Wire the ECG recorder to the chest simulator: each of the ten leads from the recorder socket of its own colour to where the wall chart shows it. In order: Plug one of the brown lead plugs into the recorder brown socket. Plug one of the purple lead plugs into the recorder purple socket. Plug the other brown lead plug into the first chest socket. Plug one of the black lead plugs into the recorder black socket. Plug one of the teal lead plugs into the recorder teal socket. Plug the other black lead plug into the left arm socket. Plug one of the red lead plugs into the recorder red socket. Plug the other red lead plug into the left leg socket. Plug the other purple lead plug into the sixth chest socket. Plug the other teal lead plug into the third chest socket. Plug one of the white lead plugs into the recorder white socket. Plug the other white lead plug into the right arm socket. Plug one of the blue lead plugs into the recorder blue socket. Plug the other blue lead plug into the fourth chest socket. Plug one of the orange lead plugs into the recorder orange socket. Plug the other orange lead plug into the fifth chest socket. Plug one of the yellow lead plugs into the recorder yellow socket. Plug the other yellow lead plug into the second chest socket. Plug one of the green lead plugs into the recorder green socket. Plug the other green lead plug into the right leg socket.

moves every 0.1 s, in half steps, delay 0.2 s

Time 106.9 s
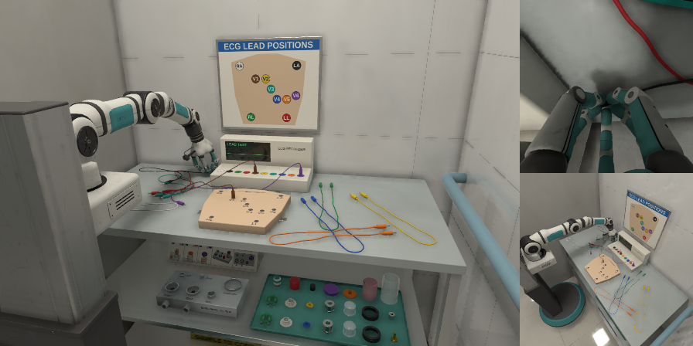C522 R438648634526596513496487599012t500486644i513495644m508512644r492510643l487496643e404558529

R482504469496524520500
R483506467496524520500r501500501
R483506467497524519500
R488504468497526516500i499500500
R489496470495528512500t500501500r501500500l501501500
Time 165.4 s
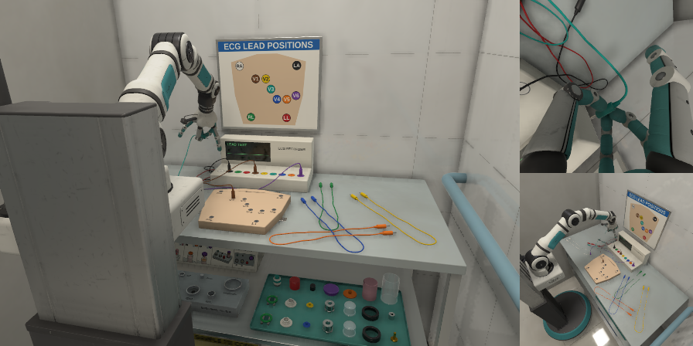C522 R436610632476589539525467591009t500488632i589471645m507511632r493510632l410471645e439522511

hold
R503498497
hold
hold
hold
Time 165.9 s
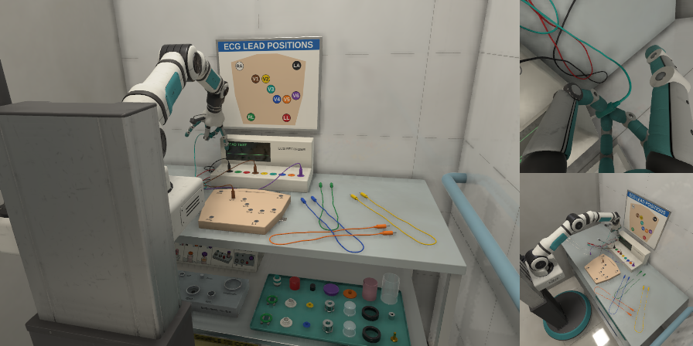C522 R440611634475589539523466591009t500488632i589471645m507511632r493510632l410471645e441525512

hold
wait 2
Ri508497495r497504500l491497495
Ri510497494l490497494
Ri511497494r495506504l490497494
Ri510497493m496489493l493498495
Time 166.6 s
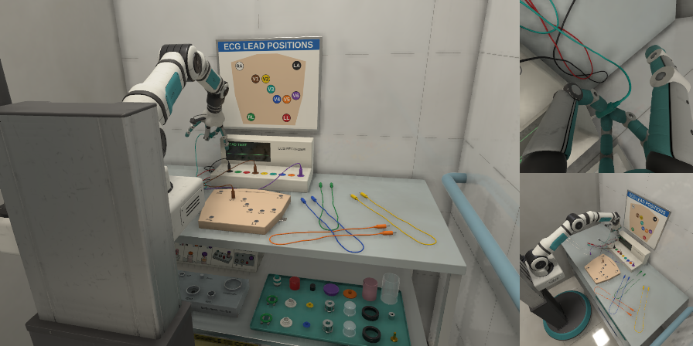C522 R440611634475589539523466591010t500488631i592470643m506511632r492512632l407469643e441525512

Rt500509493i509497494m497489492r499499502l493498495
Rt500508494i507498494r501498502l493498495
Ri507497494m496488491l493498494
Ri506498494r503497501l494498495
hold
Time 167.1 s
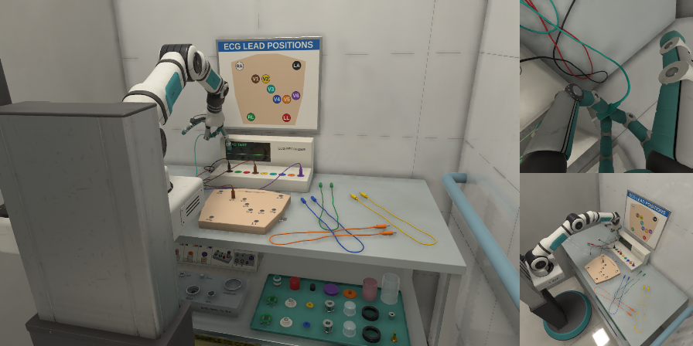C522 R440611634475589539523466591012t500490630i606466634m506512633r489515636l395466635e441525512

hold
hold
R509502492
R519504487
R525504487
R522500487500500497500
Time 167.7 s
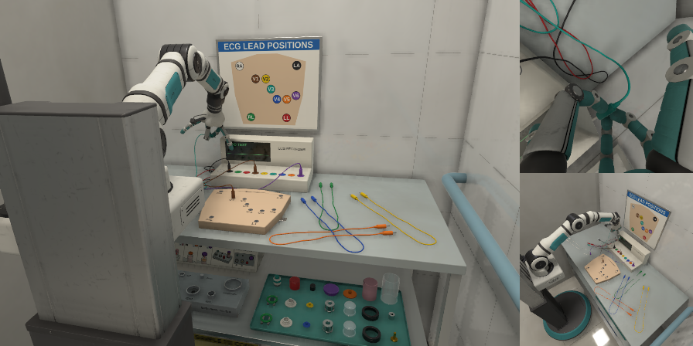C522 R441611633475589539523466591011t500490630i609464631m506512633r491514637l390464631e442525512

R515496489498502493500
R509490492496504489500
R508488494498504487500
R508486494498506487500
R509488492498506487500
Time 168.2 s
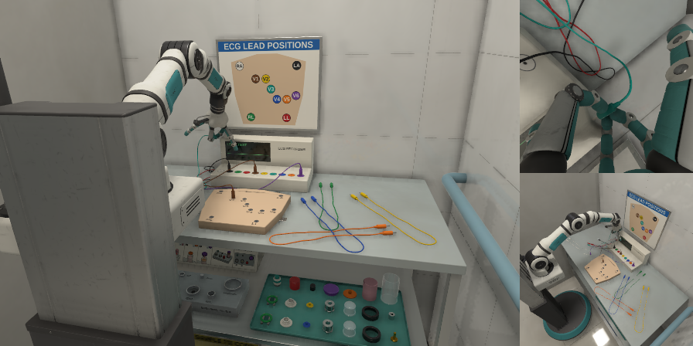C522 R445611631481591538523466591011t500490631i609464631m507512633r491514638l390464631e441522511

R509488492498504487500
R511490494496504486500
R511492494496504486500
R511494494498506487500
R512492492498506487500
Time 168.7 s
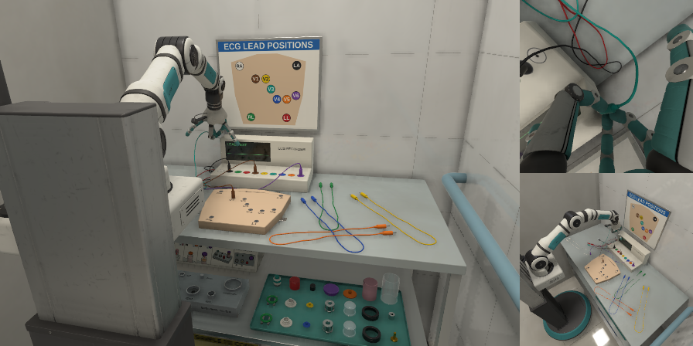C522 R447609630494593536523466591011t500489632i609464631m507511632r491514637l390464631e439520510

R512494492495504488500
R511494494496504489500r497503504l498499498
R514496493498504490500
R516494493499504492500r497504504
R516494493r498503502
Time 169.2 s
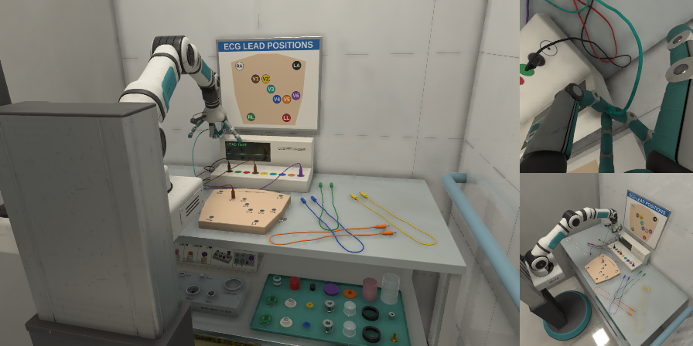C522 R450608629505594534523466591012t500489632i609464631m508512633r490514639l389464631e437520510

R511492491m493488490
R501486474
R494480452498500499500
R494484418496500502500
R499492391493500505500
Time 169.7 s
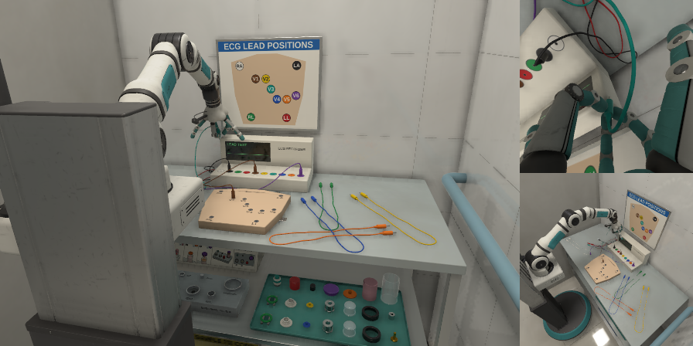C522 R452606625508594533523466591015t500489631i609464631m508512633r488517641l388464630e437513506

R506500373489500506500
R513504371486500507500
R536508378482500508500
R564508392481498510500
R593506419481498510500
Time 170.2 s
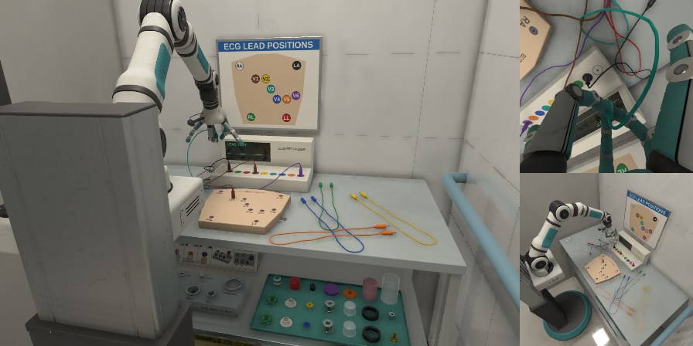C522 R454606595504597526524474593015t500490631i609464631m507513633r488517641l388464630e438494490

R611504445481500510500
R621506467484500510500
R628508480485500508500
R630506496485498508500
R627504512486498507500
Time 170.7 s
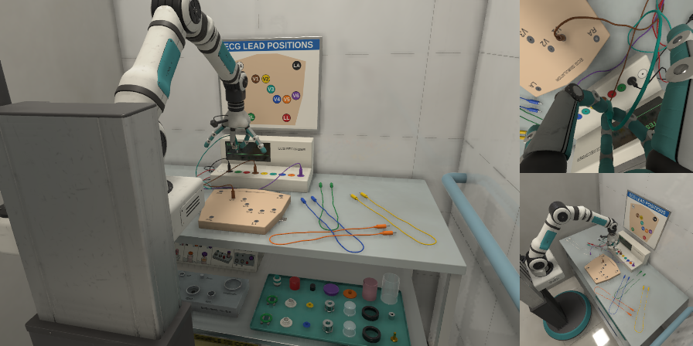C522 R480608579495599510525491596015t500490631i609464631m507513633r488517641l388464630e453498490

R603512533492500503500
R576524552
R546548548
R525574527
R511576509501500498500
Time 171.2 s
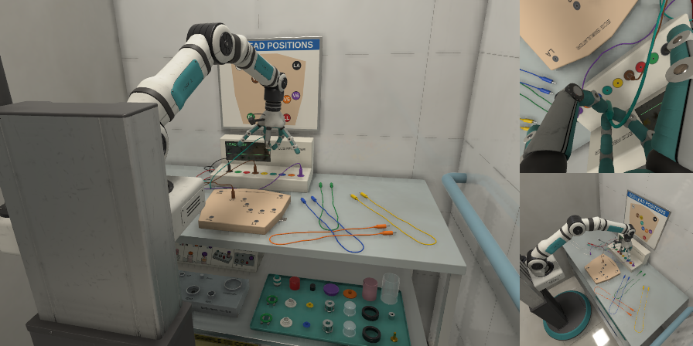C522 R508613587491600502524501597015t500490631i609465631m507513633r488517641l388464629e467521501

R503562503
R502538501
hold
hold
hold
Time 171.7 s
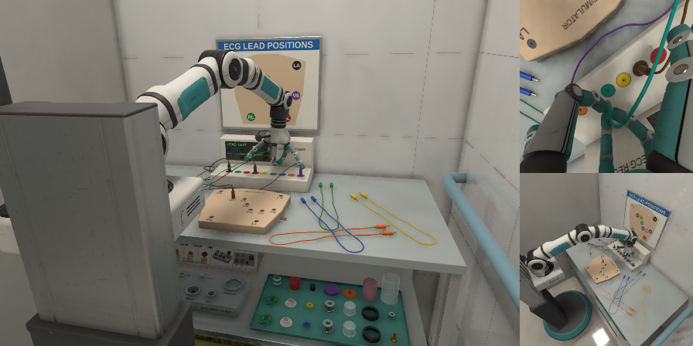C522 R510629589491600502524501597015t500490631i609464631m507513633r488517641l388464629e469530504

hold
R498502499
R501508498500500497500
R501508498
R500506497498500496500
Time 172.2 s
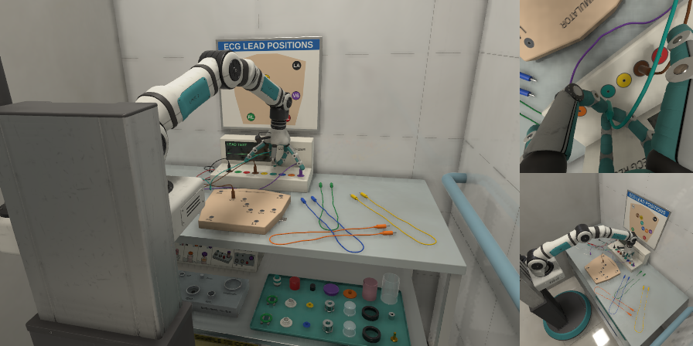C522 R510629590492600502524500597015t500490631i609464631m507513633r488517641l388464629e469530505

R500502497
hold
hold
R494502498
R490506497
R487508497
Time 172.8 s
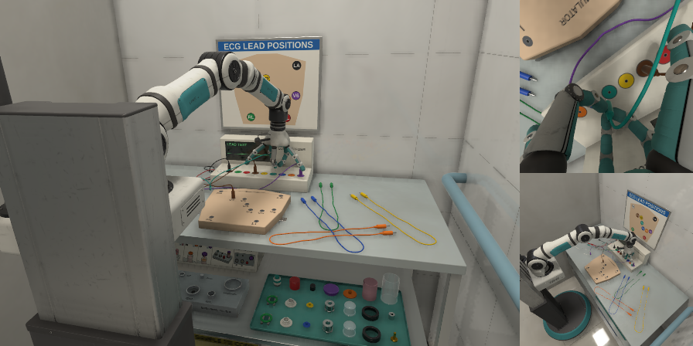C522 R510631590494600501524500597015t500490631i609464631m507513633r488517641l388464629e468531505

R489506498
R494508498
R498508499
R501506498
R500504500
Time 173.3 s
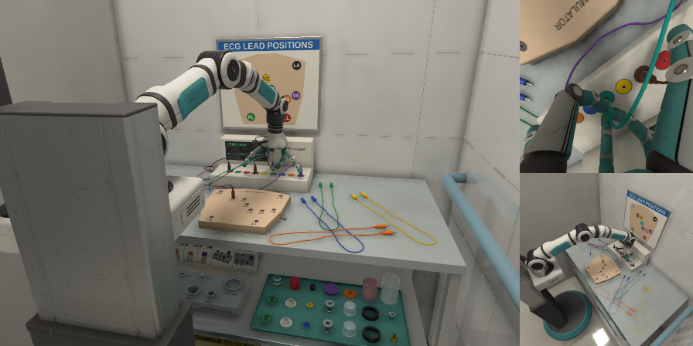C522 R508633589494600501524500597015t500490631i609464631m507513633r488517641l388464629e468531506

R500506500
R500506500
hold
R500502497
hold
